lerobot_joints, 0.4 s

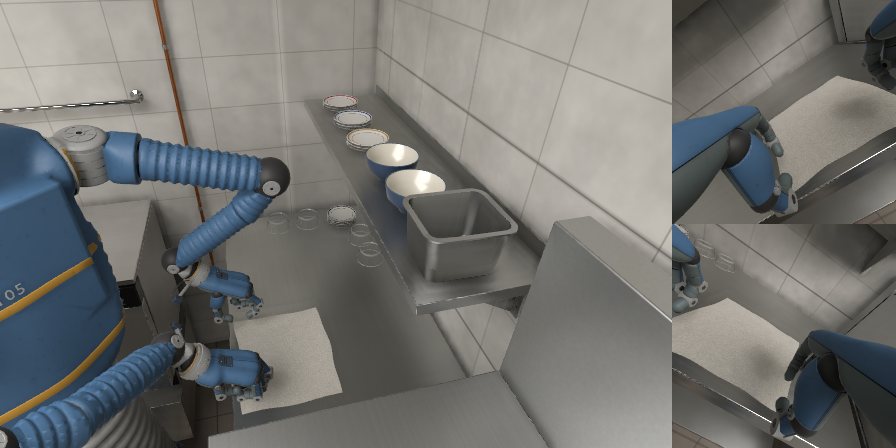R joints 66 -8 61 88 20 54 -94, 429 298 906, 3 3 -100, 71 70 4, 21, tips 29 42 176, 31 108 178, 11 70 120, -18 65 107. L joints 78 42 2 134 -3 94 6, 226 503 907, 4 4 -100, -71 -70 -6, 22, tips 29 -42 176, 31 -108 178, 10 -70 119, -18 -65 107. Torso joints 563. Camera 1019 -174 2003, -42 70 -58, 86 52 0
{"right_j1.pos": 65.8, "right_j2.pos": -7.6, "right_j3.pos": 61.1, "right_j4.pos": 88.0, "right_j5.pos": 20.1, "right_j6.pos": 54.3, "right_j7.pos": -94.1, "right_grip.pos": 14, "right_thumb_x.pos": 29.3, "right_thumb_y.pos": 41.7, "right_thumb_z.pos": 176.4, "right_index_x.pos": 30.7, "right_index_y.pos": 108.0, "right_index_z.pos": 178.2, "right_middle_x.pos": 10.6, "right_middle_y.pos": 69.9, "right_middle_z.pos": 119.7, "right_ring_x.pos": -18.3, "right_ring_y.pos": 64.7, "right_ring_z.pos": 106.7, "left_j1.pos": 77.8, "left_j2.pos": 42.0, "left_j3.pos": 2.1, "left_j4.pos": 133.9, "left_j5.pos": -2.7, "left_j6.pos": 93.9, "left_j7.pos": 6.0, "left_grip.pos": 14, "left_thumb_x.pos": 29.4, "left_thumb_y.pos": -41.6, "left_thumb_z.pos": 176.0, "left_index_x.pos": 30.9, "left_index_y.pos": -108.4, "left_index_z.pos": 178.0, "left_middle_x.pos": 10.3, "left_middle_y.pos": -69.8, "left_middle_z.pos": 119.3, "left_ring_x.pos": -18.4, "left_ring_y.pos": -64.7, "left_ring_z.pos": 106.5, "t1.pos": 563.2}

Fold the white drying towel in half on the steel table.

{"right_j1.pos": 64.4, "right_j2.pos": -8.1, "right_j3.pos": 60.3, "right_j4.pos": 86.2, "right_j5.pos": 18.5, "right_j6.pos": 53.7, "right_j7.pos": -93.2, "right_grip.pos": 14, "right_thumb_x.pos": 29.7, "right_thumb_y.pos": 41.5, "right_thumb_z.pos": 176.1, "right_index_x.pos": 30.1, "right_index_y.pos": 107.9, "right_index_z.pos": 178.4, "right_middle_x.pos": 10.5, "right_middle_y.pos": 70.0, "right_middle_z.pos": 119.4, "right_ring_x.pos": -18.8, "right_ring_y.pos": 64.7, "right_ring_z.pos": 106.7, "left_j1.pos": 76.2, "left_j2.pos": 41.4, "left_j3.pos": 3.1, "left_j4.pos": 131.7, "left_j5.pos": -2.5, "left_j6.pos": 92.1, "left_j7.pos": 6.2, "left_grip.pos": 14, "left_thumb_x.pos": 29.3, "left_thumb_y.pos": -41.9, "left_thumb_z.pos": 175.9, "left_index_x.pos": 30.6, "left_index_y.pos": -108.3, "left_index_z.pos": 177.8, "left_middle_x.pos": 10.3, "left_middle_y.pos": -69.9, "left_middle_z.pos": 119.3, "left_ring_x.pos": -18.4, "left_ring_y.pos": -64.9, "left_ring_z.pos": 107.2, "t1.pos": 563.9}
